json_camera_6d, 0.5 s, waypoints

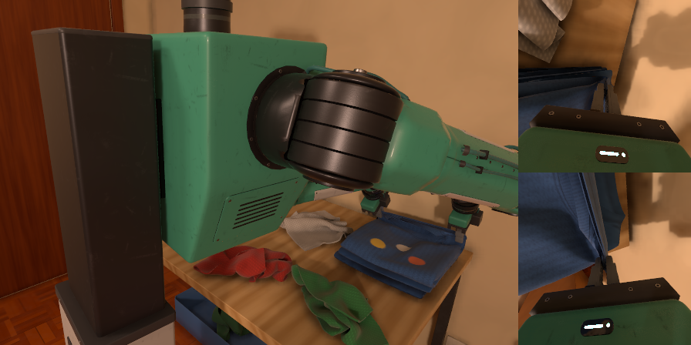R 612 196 1051, 23 80 55, 66 -54 52, 8. L 423 141 1213, 40 62 68, 57 -75 35, 5. Base. Camera 584, 4 -95 -32
{"right": {"position": [0.612, 0.196, 1.051], "rotation": [-0.719, -0.246, 0.650, 0.657, -0.544, 0.522], "gripper": 0.008}, "left": {"position": [0.423, 0.141, 1.213], "rotation": [-0.723, -0.246, 0.646, 0.566, -0.747, 0.348], "gripper": 0.005}, "base": [0.000, 0.000, 0.000]}

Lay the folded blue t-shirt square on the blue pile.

{"right": {"position": [0.619, 0.203, 1.062], "rotation": [-0.719, -0.240, 0.652, 0.659, -0.531, 0.532], "gripper": 0.005}, "left": {"position": [0.430, 0.146, 1.225], "rotation": [-0.721, -0.247, 0.647, 0.616, -0.656, 0.436], "gripper": 0.000}, "base": [0.000, 0.000, 0.000]}
